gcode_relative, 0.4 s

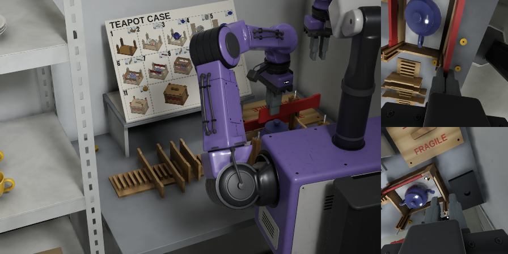R 626 -226 301, 0 0 -100, -9 -100 0, 18. L 461 -16 241, 0 1 -100, -98 -19 0, 6. Base. Camera -890 628 1133, 80 -24 -54, -28 -96 1

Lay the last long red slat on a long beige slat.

T2 G91 G1 X0.5 Y-2.7 Z-26.1 A0.1 B-0.1 C-0.5 S0.0
